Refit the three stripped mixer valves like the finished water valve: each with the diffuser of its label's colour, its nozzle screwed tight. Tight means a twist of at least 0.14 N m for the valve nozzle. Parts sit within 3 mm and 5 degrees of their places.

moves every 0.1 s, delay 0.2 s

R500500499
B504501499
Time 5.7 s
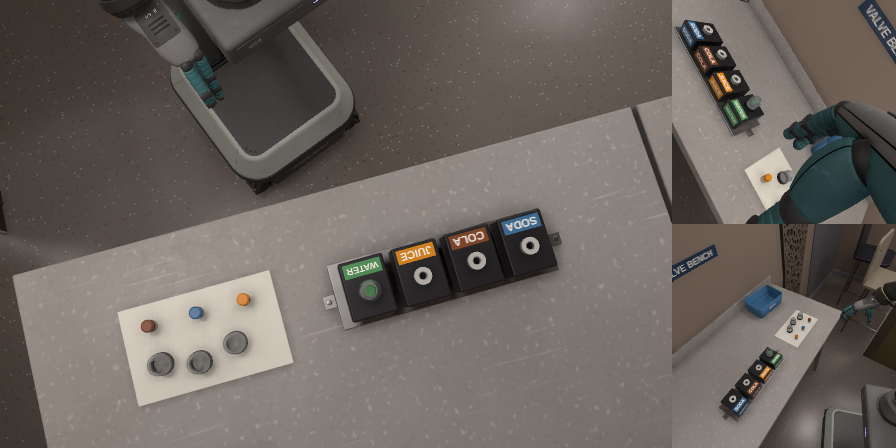C582 R458679324500600500560500420081t513490603i518589604m503590605e456656415

B515502497
B529504494
B542505491
B552507488
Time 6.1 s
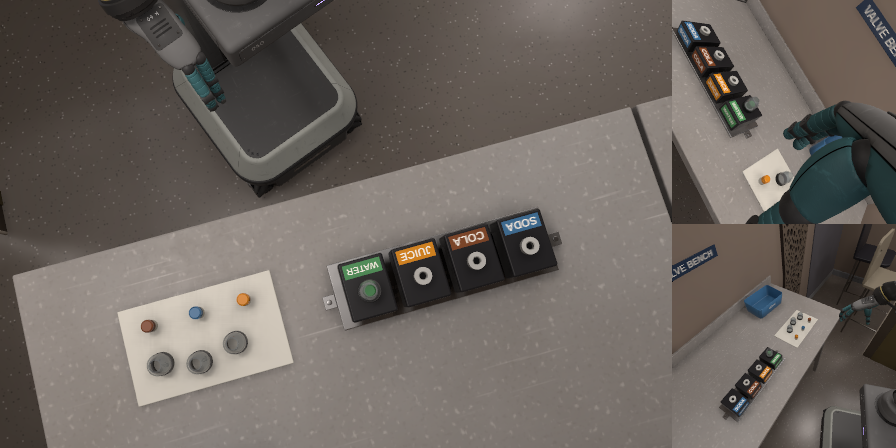C582 R459679321500600499559499419081t513490603i518589604m503590605e458656413

B557507487
B559507487
B556507487
B550507489
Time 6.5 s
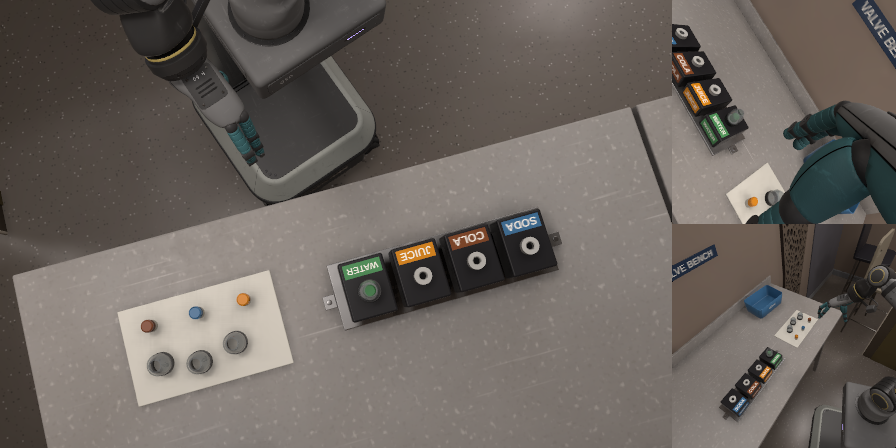C582 R473679304500600500556500417081t513490603i518589604m503590605e473656397

B539505491
B526503494
B512502497
hold
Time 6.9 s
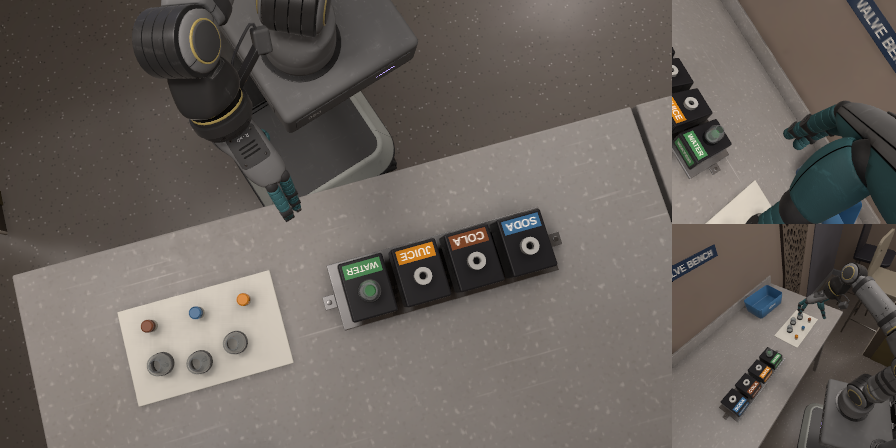C582 R483679288500600500554500416081t513490603i518589604m503590605e487656381

hold
hold
hold
hold
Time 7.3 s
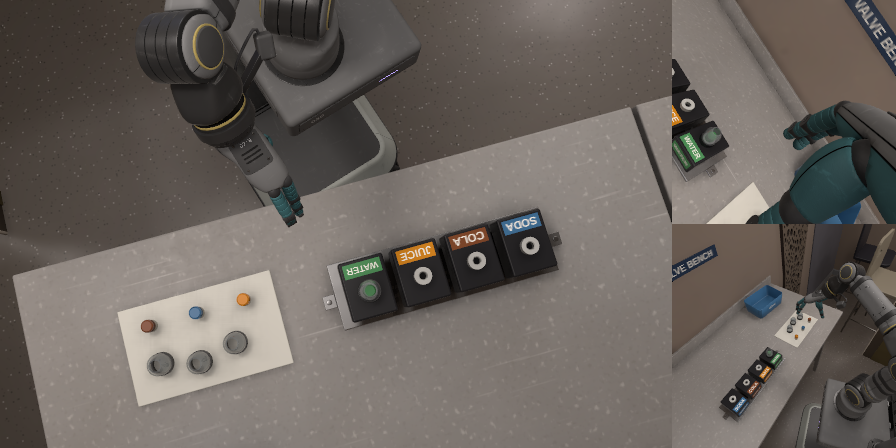C582 R483679288500600500554500416081t513490603i518589604m503590605e489656379

hold
R494504495t500505501i500495501m500495500
R488510490t500510501i500490501m500489500
R480516485500502500500t500511501i500488501m500488500
R474521481500505500500t500512500i500488500m500488500
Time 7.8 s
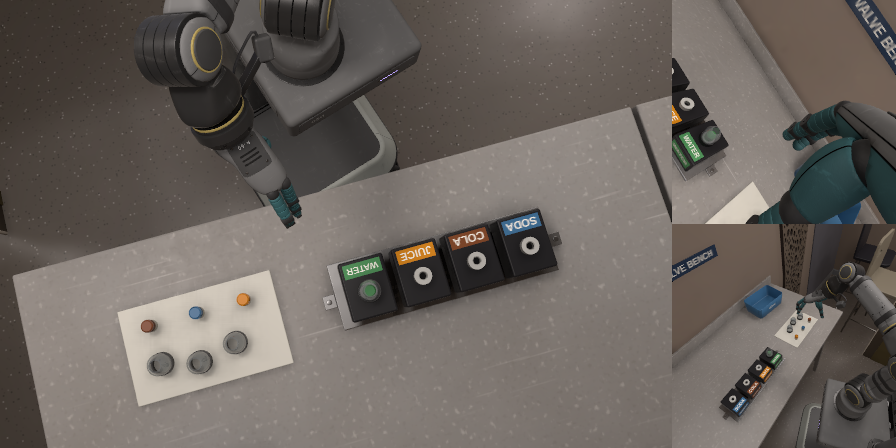C582 R482680287500600500554500416081t513492604i518586605m503587605e489656378

R468526476500510500500t500511500i500489500m500488500
R463530472500515500500t500511500i500489500m500488500
R460532470500517500500t500506500i500498500m500498500
R458533470500518500500t501519498i500490499m500495499
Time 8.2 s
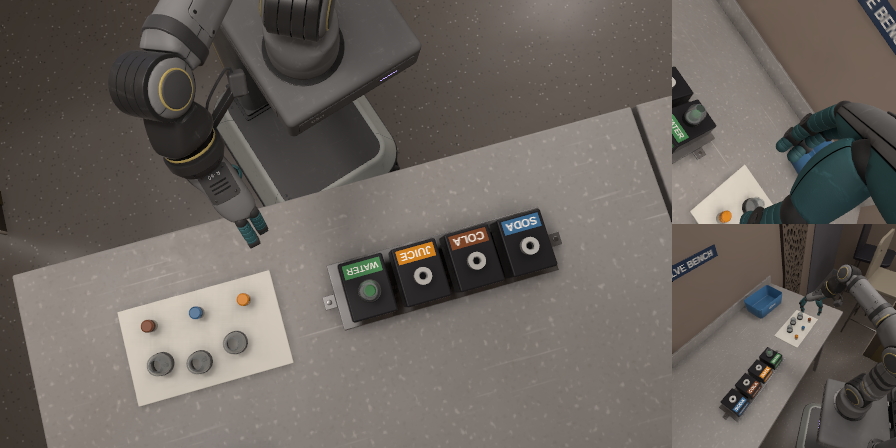C582 R472688279500600500546500411052t513507605i518571606m503571605e487655373

R458533470500518501500t500503500i500497500m500497500
R458534470500519501500t500508499i500492499m500495499
R458534470499519501500t500495500i500502500m500499500
R458534469499518501500t500496500i500502500
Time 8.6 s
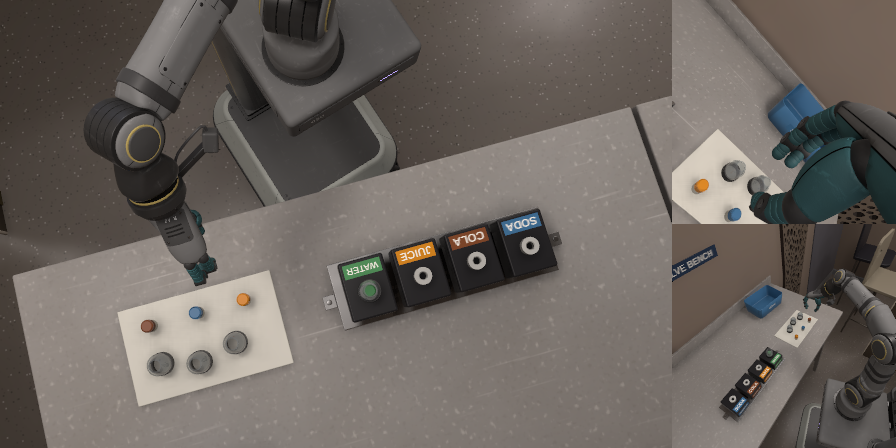C582 R456701268501600501525501403034t513518604i518563605m503566605e484655362

R459533469499518501500
R459534469499518500500
R459535471499518501500
R461537472500518501500
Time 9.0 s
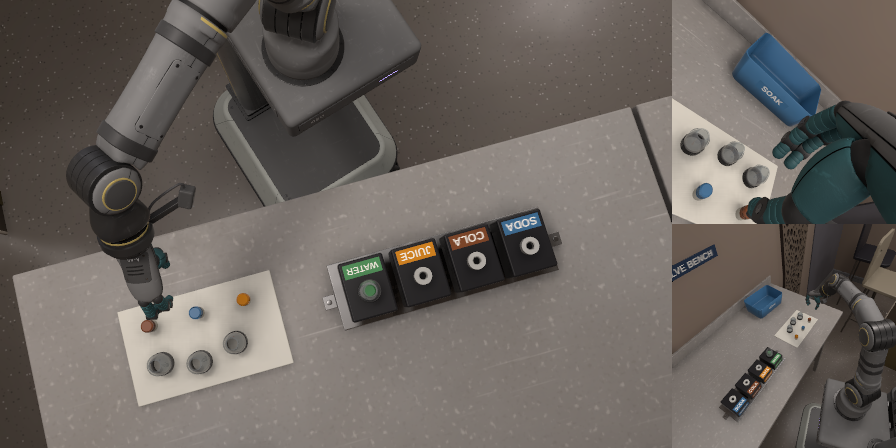C582 R441714257500600501502500400038t513515604i518564605m503565605e480658349

R465540474500518501500
R470543477499517500500
R477542483499513500500
R485539489499509501500
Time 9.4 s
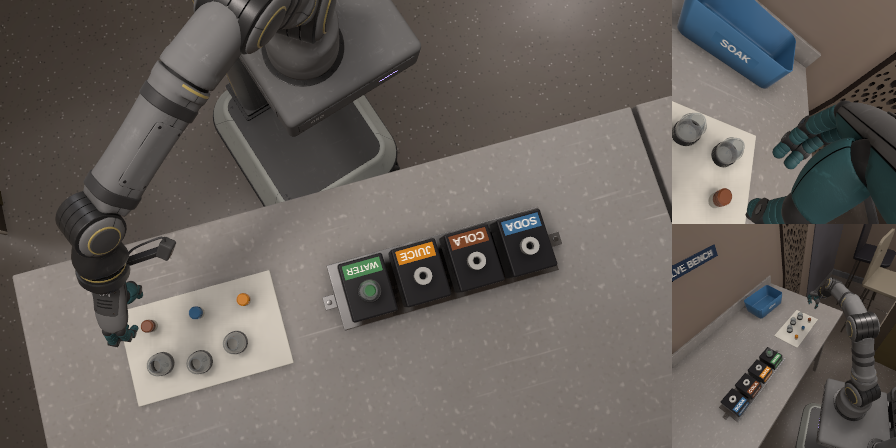C582 R426728247500600501479501402038t513514604i518564605m503565605e475664336

R493531494
R498524497
R500513499
hold
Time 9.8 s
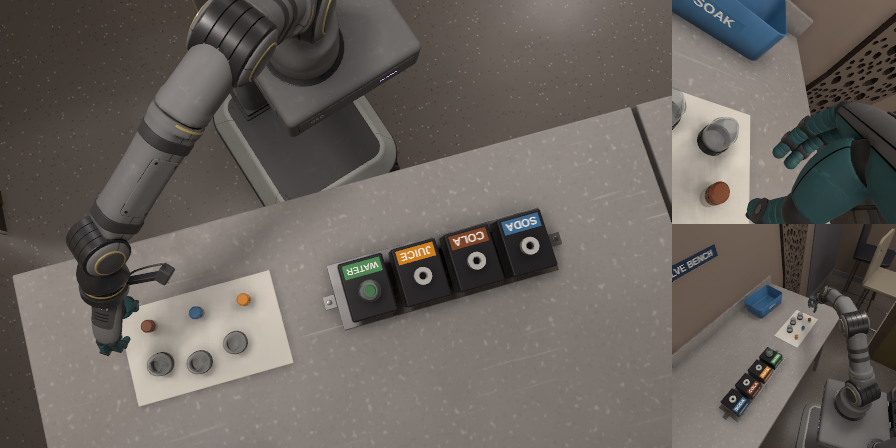C582 R421742243500600500469500405038t513514604i518564605m503565605e472670328

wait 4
R501500499
hold
hold
hold
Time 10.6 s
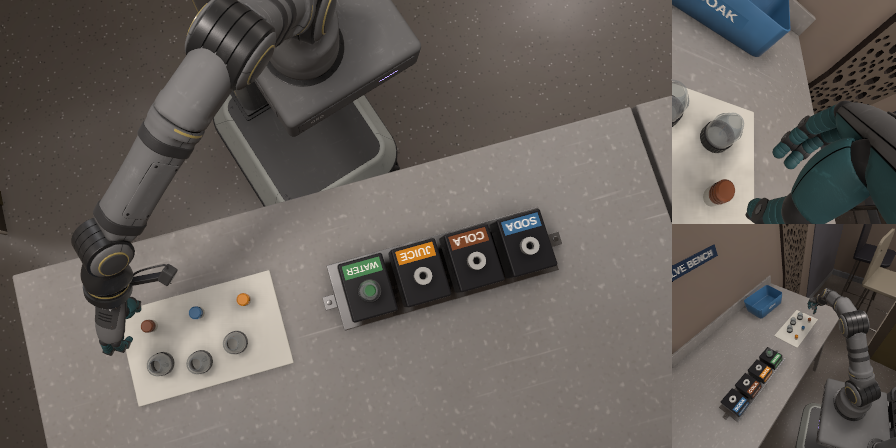C582 R421744243500600500469500405038t513514604i518564605m503565605e471671327

R501505498
R502511496
R502518495
R502522496
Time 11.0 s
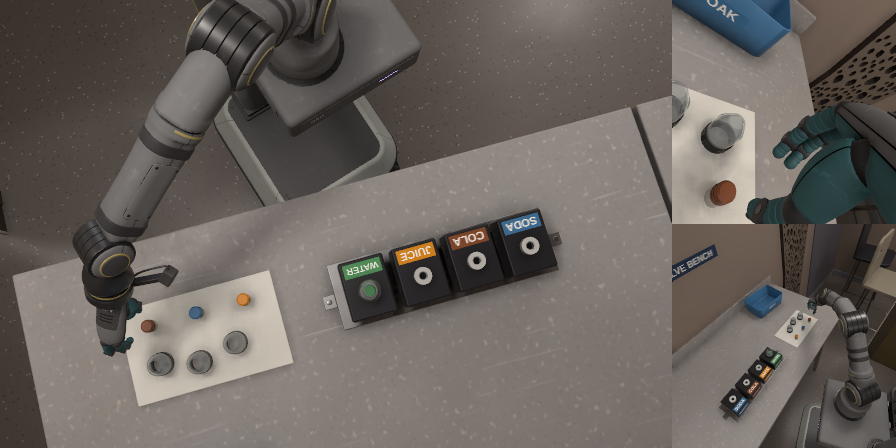C582 R421745242500600500469500405038t513514604i518564605m503565605e471671327

R501527498
R501528499
R501527499
R501522499t500503500i500497500m500498500
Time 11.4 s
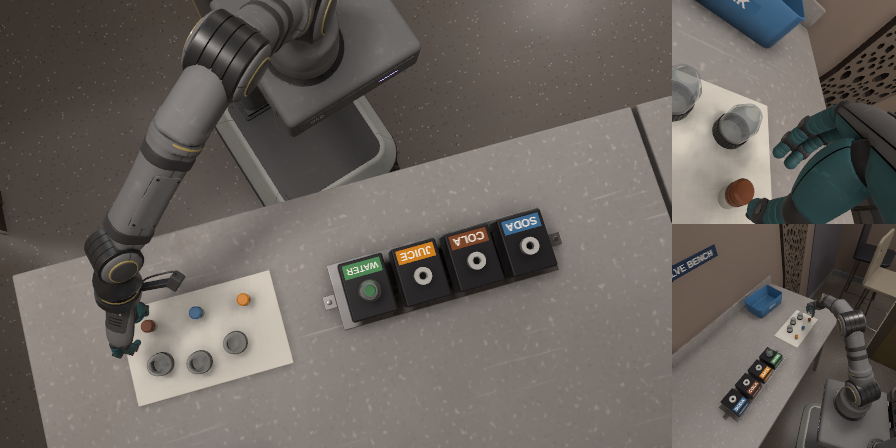C582 R421754241500600500469500405038t513514604i518564605m503565605e469674324

R501517500t500505500i500495500m500496500
R501512500i500495500m500496500
R500507500t500504500i500495500m500496500
Rt500504500i500495500m500496500
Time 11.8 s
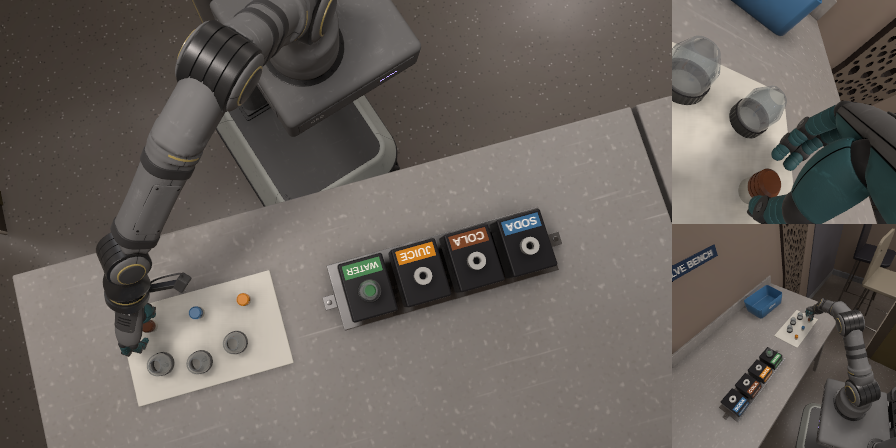C582 R422762241500600500468500405032t513517604i518561605m503562605e467676322

Ri500495500m500496500
Rt500503500i500495500m500496500
Rt500503500i500495500m500496500
Rt500504500i500495500m500496500
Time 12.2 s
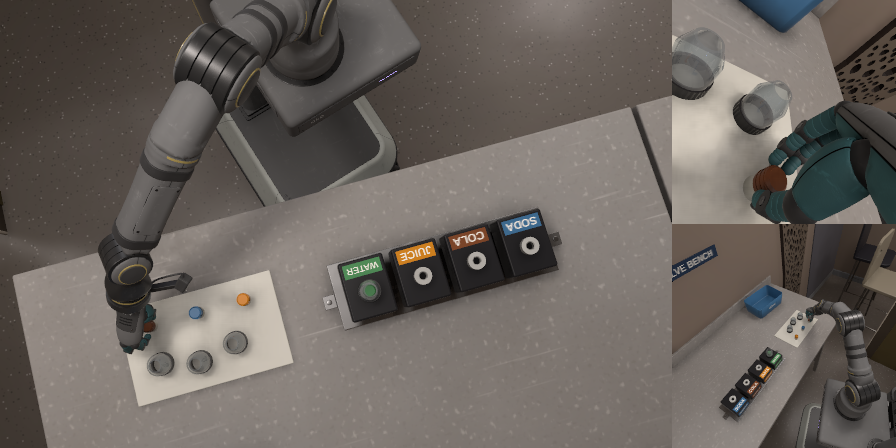C582 R421764241500600500469500405023t513521604i518555605m504558605e466677322

Ri500495500m500496500
Rt500499500i500500499m500496500
Ri500500499m500496500
Rm500496501
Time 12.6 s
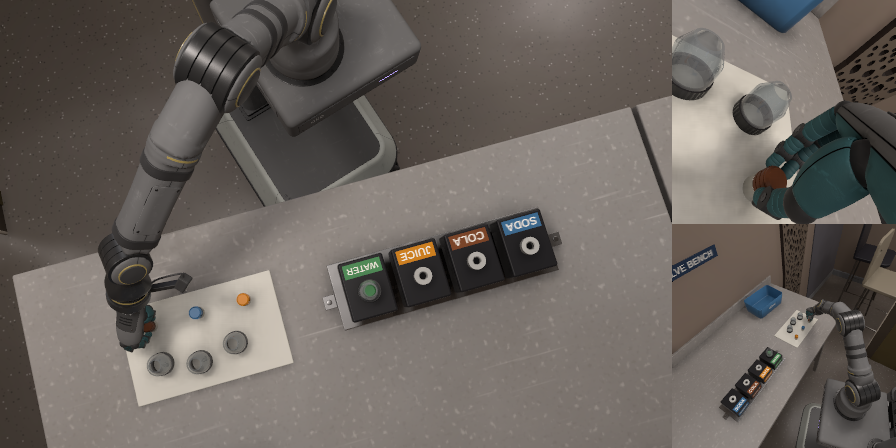C582 R421764241500600500469500405017t513523605i518552606m504553605e466677322

Rt500503500m500501500
Rt500507498i500497499m500500499
Rt500508498i500496499
R501496500t500506499m500498499
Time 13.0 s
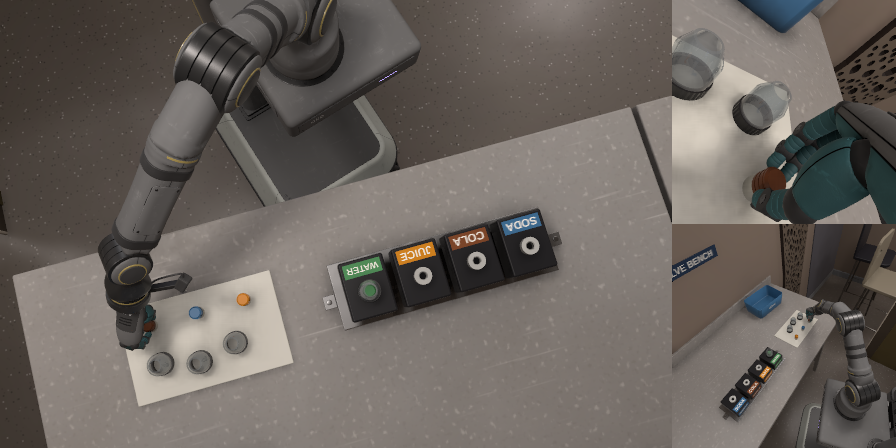C582 R421764241500600500469500405017t513522605i518552605m503551606e466677322

R500487500m500497499
R501475500t500506499i499495499
R502464500t500507498
R507454501500499500500t501508498m500497499
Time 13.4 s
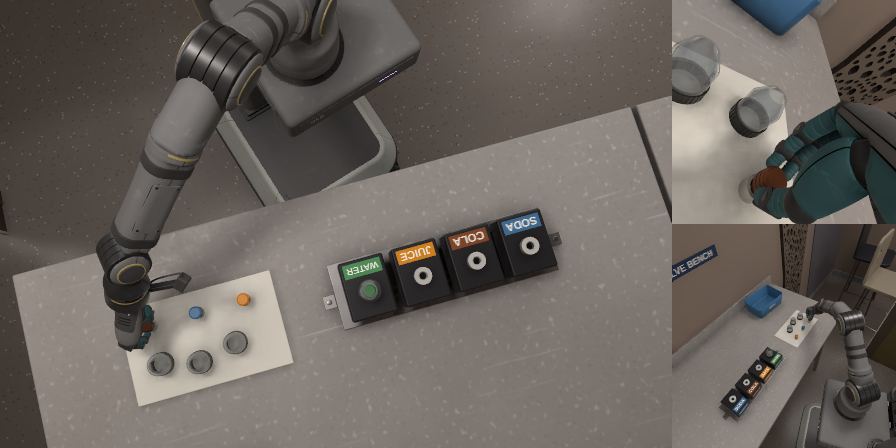C582 R422761241500600500469500405016t513523604i518551605m503552605e467676322

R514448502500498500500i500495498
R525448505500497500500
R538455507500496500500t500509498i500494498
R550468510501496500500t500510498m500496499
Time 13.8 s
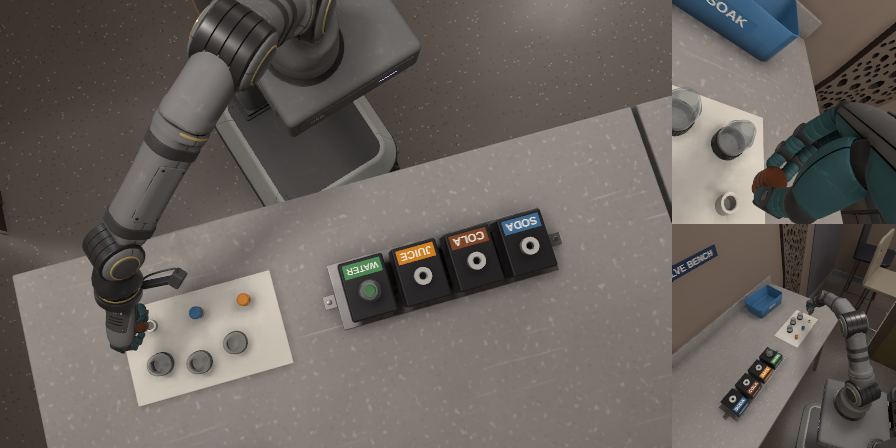C582 R425744242500600500470499405015t513524604i518551605m503551605e472671327

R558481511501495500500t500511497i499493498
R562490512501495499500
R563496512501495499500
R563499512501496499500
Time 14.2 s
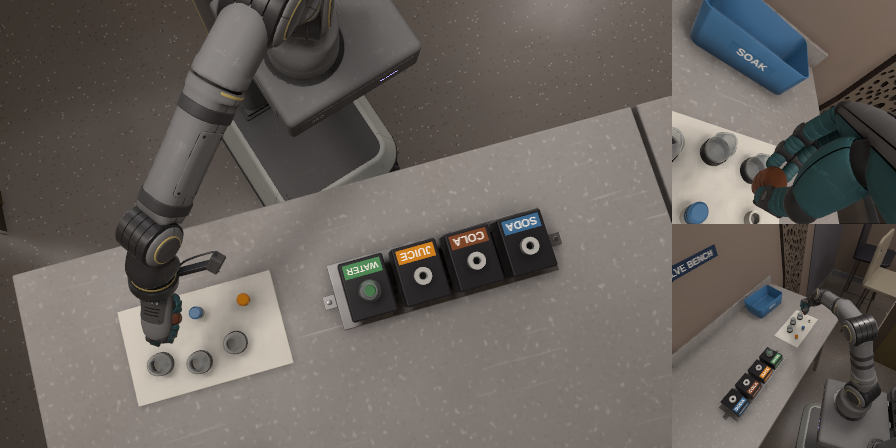C582 R444732245500600500476499403014t513524604i518551605m503551605e481662336

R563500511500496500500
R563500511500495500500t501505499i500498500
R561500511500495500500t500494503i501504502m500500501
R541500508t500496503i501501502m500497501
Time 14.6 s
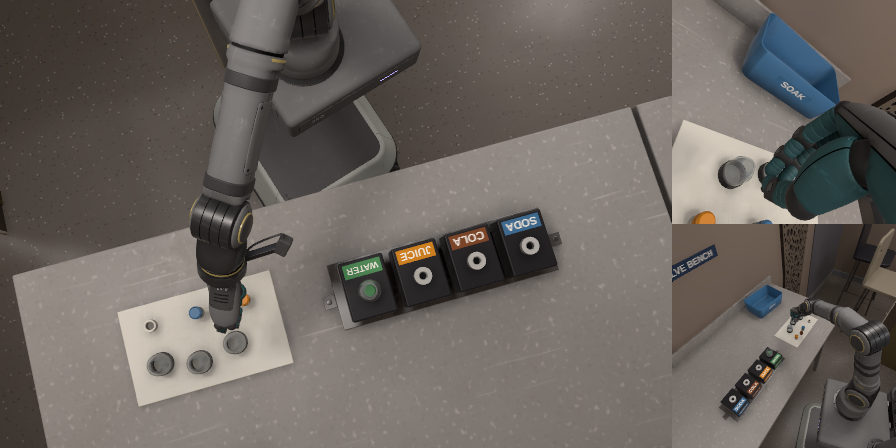C582 R468732250500600499481499402000t513534602i517544603m503548604e487658347

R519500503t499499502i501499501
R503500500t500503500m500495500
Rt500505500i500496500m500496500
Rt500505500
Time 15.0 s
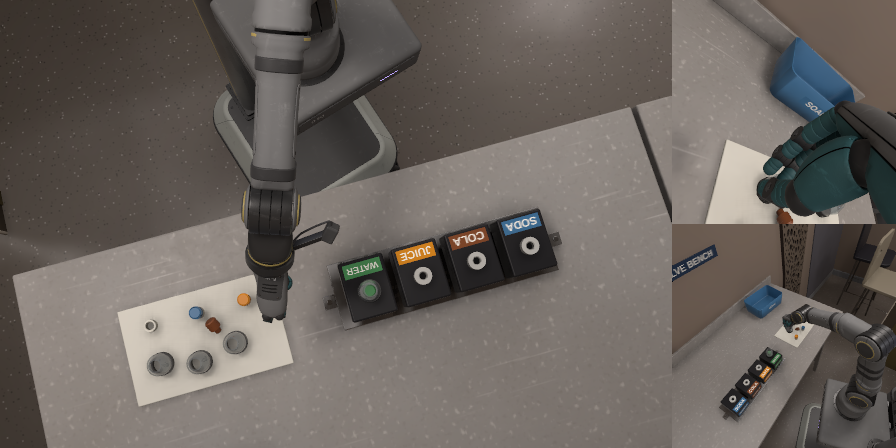C582 R481732253500600499485499401002t513531604i518545605m503545605e489657352

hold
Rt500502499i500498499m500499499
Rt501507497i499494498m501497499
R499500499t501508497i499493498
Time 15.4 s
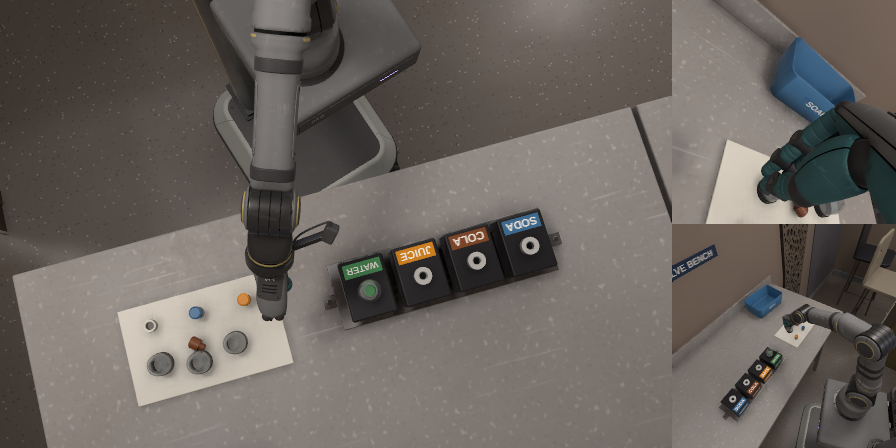C582 R481732253500600500485500401000t513534605i518543606m503542605e489657352

R492500499500498500500t501501499i499500500m500504500
R482500500500496500500t500488501i500513501m499514501
R470501500500490500500t500480501i501520501m499523502
R464504500501485500500t500481500i500520500m500516500
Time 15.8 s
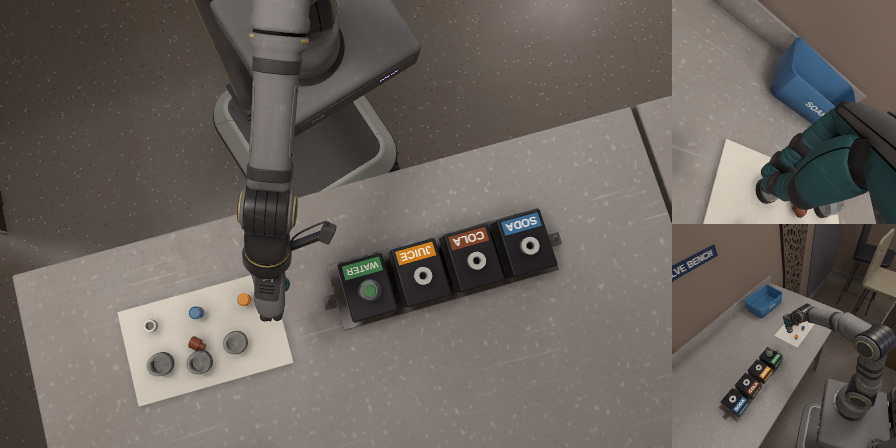C582 R479732253500600500486500401000t513534604i517543606m504543605e489657352

R464515499500481500500i500513499m500512500
R470525499500479500500m500505499
R480535499500479500500t500498500i500502499
R488537499500481500500
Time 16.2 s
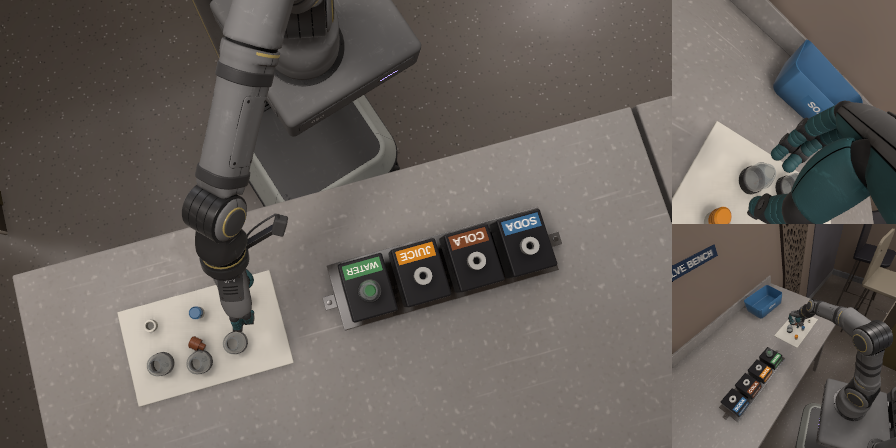C582 R467735253500600500506500400035t513515604i518563606m503563606e486658348

R495533499500486500500
R498525499500492500500
R500514500
R500506500
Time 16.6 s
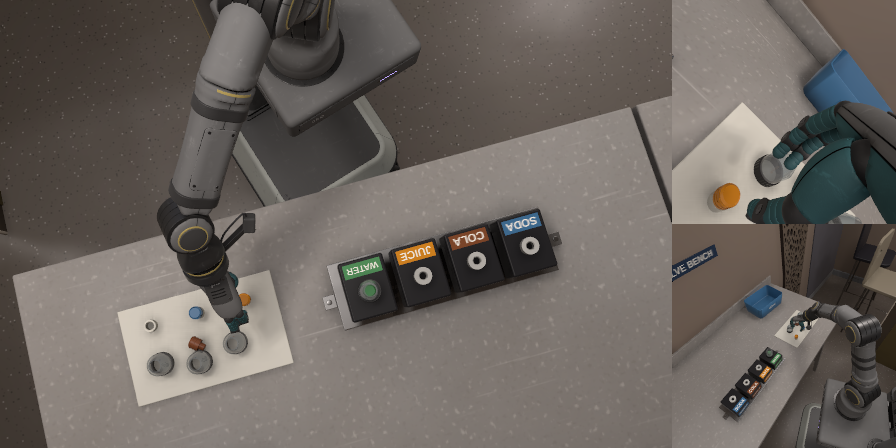C582 R462748252500600501527500404038t513514604i518564605m503565605e481661339

R501501500
hold
hold
R501505500
R502511500
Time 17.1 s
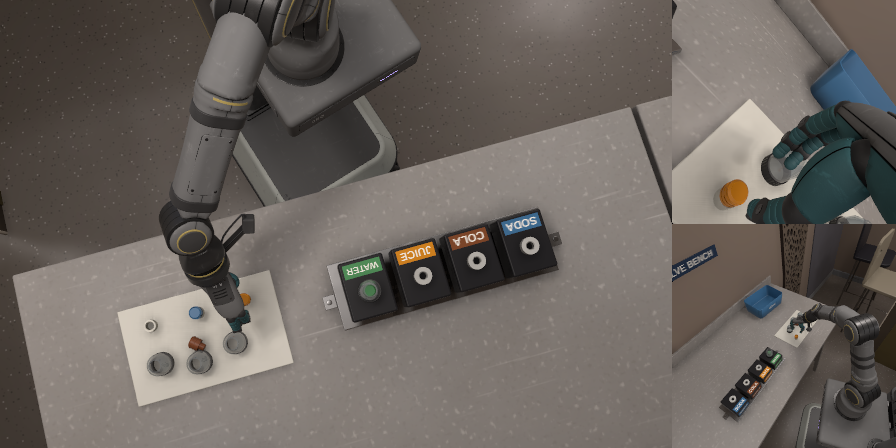C582 R462751253500600501529500404038t513514604i518564605m503565605e480662337

R502518500
R502521500
R501522500
R501520500t500504500i500497500m500497500
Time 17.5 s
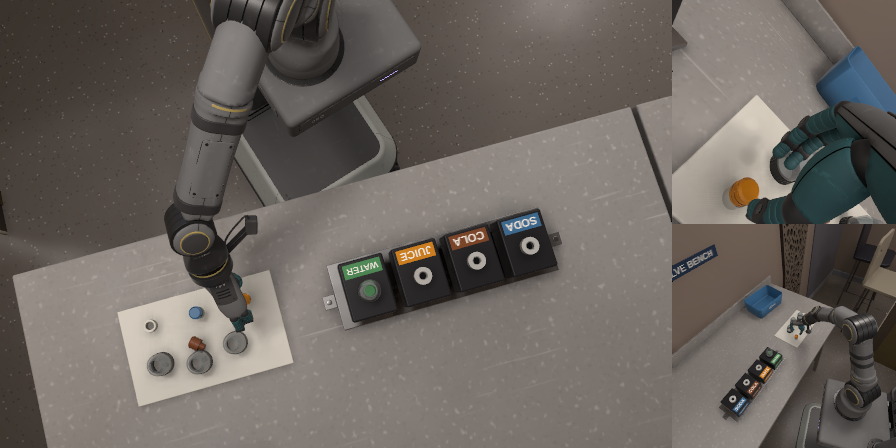C582 R463755253500600501529501404038t513514604i518564605m503565605e479663335

R500516500t500506500i500495500m500495500
R501512500
R500507500t500505500i500495500m500495500
R500503500t500504500i500495500m500495500
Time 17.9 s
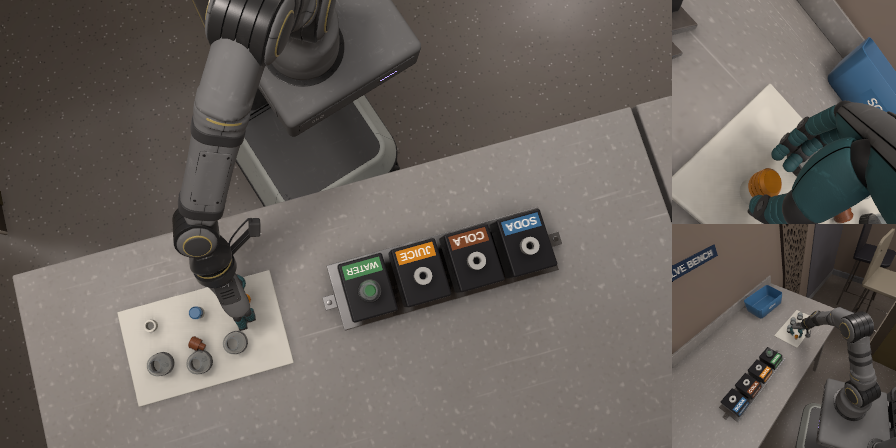C582 R463763253500600501529501404031t513518604i518561605m503561605e477666332

Rt500504500i500495500m500495500
Rt500504500i500495500m500495500
Rt500504500i500495500m500495500
Rt500504500i500495500m500495500
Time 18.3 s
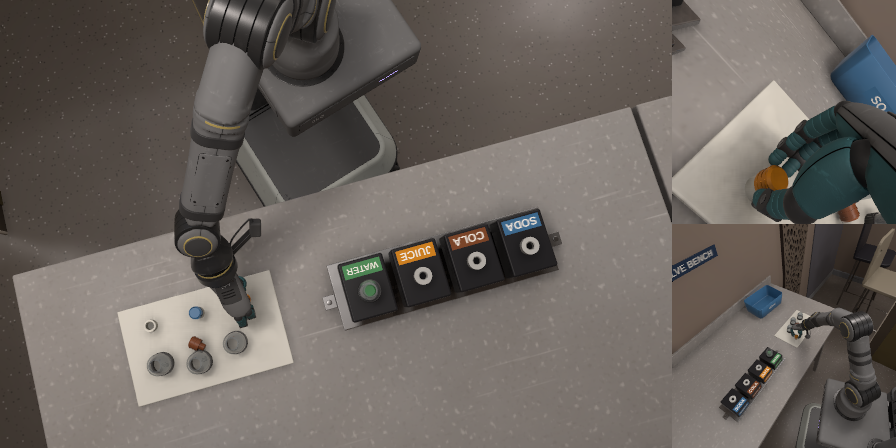C582 R463764253500600501529501404020t513523605i518555605m503556605e477666331

Rt500499500i500495500m500499500
Rt500504499i500498499m500499499
Rt501509498i500497499m501498499
Rt501510497
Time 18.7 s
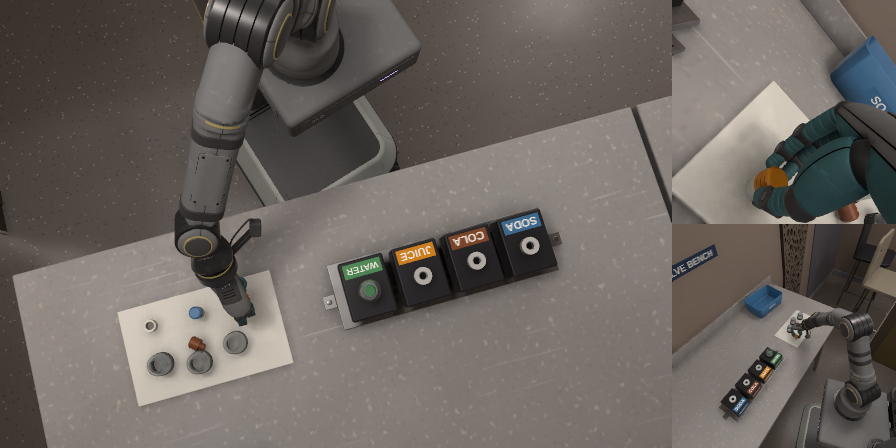C582 R463764253500600501529500404017t513523605i518551606m503552606e477666331

Ri500497499
Ri499495498m500496499
hold
R500496500
